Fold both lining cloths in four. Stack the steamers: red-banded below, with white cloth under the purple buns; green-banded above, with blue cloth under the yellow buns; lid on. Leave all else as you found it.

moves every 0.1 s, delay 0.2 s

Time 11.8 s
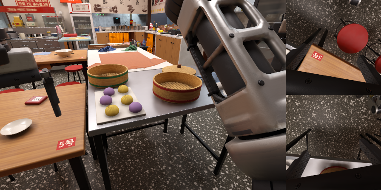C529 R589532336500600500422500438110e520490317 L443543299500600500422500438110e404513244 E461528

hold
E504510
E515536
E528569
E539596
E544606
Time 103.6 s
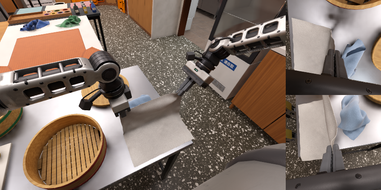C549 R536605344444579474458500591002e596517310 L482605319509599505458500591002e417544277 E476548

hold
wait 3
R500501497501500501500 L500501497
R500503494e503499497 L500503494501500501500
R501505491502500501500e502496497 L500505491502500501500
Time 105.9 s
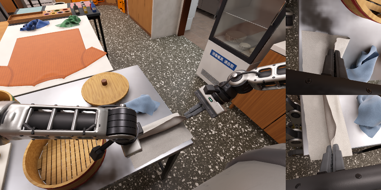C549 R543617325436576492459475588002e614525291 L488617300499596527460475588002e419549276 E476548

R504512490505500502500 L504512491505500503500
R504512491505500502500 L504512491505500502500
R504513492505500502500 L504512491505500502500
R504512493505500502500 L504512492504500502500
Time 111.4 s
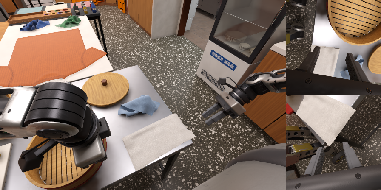C549 R562620323434572479518542589043e615527289 L469591286497599516459484590058e400538267 E476548

R498502504485510498500 L470491498497500500504
R498503504485509498500 L468492498497500500500
R497504505485509498500 L467493497496500499504
R496504505486510498500 L465493497496499499500
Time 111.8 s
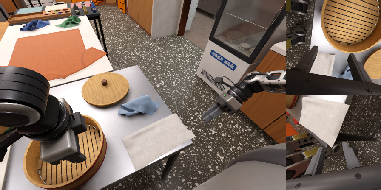C549 R562621325432568473531560574040e616536286 L457587285498599511459489591067e390535258 E476548

R496505505486510498500 L463494497497499500504
R496505505485510498500 L461495496497500500500
R495506505485510498500 L460495496497500500504
R495506505486509498500 L461496497497500500500
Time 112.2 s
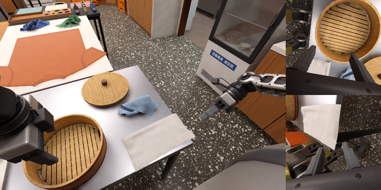C549 R561623327430564469542573554040e614547285 L441584283499600506458494591075e381533245 E476548

R495506505487508498500 L463498496497500500500
R495506504490507499500 L468499496497500500500
R496505503492506499500 L474499497
R498503502495504499500 L484500499499500500500
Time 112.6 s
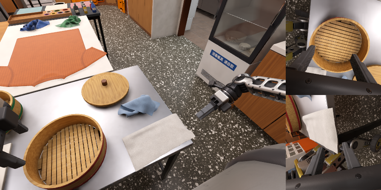C549 R558625329427559466550581531040e611555287 L425583282500600502459498591079e375532230 E476548

R499501501 L494500500499499500504
L499500500
L500500500500500500497
L500500500
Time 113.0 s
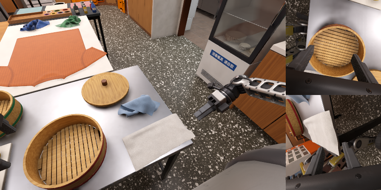C549 R558626330426557466552582524040e609558288 L419583281500600500458500591083e374532225 E476548

hold
hold
R499502499499500502505
R497505498498500503506
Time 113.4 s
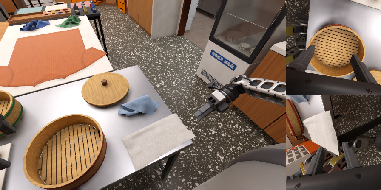C549 R557626330426557466552582524040e609558288 L419583282500600500458500591080e374532225 E476548

R494508498498500505500
R493510497497500506505
R491510495496500507500
R489509495496500508505
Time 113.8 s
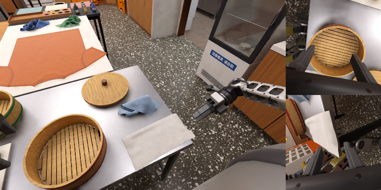C549 R556629329422552464547585522051e607561288 L419583282500600500458500591080e374532225 E476548

R489508495497500508500
R489507495497500507500
R488505495498500505500
R488505494
